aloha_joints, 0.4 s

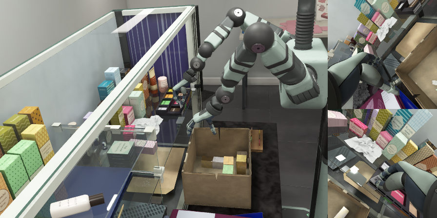R joints 125 8 45 92 35 0 0, 577 -13 377, -6 22 -97, 100 2 -6, 0, tips 12 32 104, 17 44 105, 3 43 105, -10 40 102. L joints 153 27 14 138 26 22 -9, 437 226 368, 1 0 -100, -100 -1 -1, 81, tips 13 10 103, 18 -89 104, 3 -89 105, -11 -90 102. Torso joints 823. Base. Camera 221 1354 1093, 27 -84 -46, -96 -25 -11
[2.662, 0.469, 0.237, 2.403, 0.451, 0.376, -0.155, 1.00, 0.013, 0.010, 0.103, 0.018, -0.089, 0.104, 0.003, -0.089, 0.105, -0.011, -0.090, 0.102, 2.178, 0.139, 0.792, 1.613, 0.607, -0.001, 0.008, 0.00, 0.012, 0.032, 0.104, 0.017, 0.044, 0.105, 0.003, 0.043, 0.105, -0.010, 0.040, 0.102, 0.823, 0.000, 0.000, 0.000]

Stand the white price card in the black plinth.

[2.662, 0.470, 0.237, 2.402, 0.451, 0.375, -0.156, 1.00, 0.013, 0.010, 0.103, 0.018, -0.089, 0.104, 0.003, -0.089, 0.105, -0.011, -0.090, 0.102, 2.146, 0.131, 0.779, 1.602, 0.589, 0.027, 0.004, 0.00, 0.012, 0.039, 0.102, 0.017, 0.040, 0.103, 0.004, 0.039, 0.103, -0.010, 0.040, 0.102, 0.823, 0.000, 0.000, 0.000]
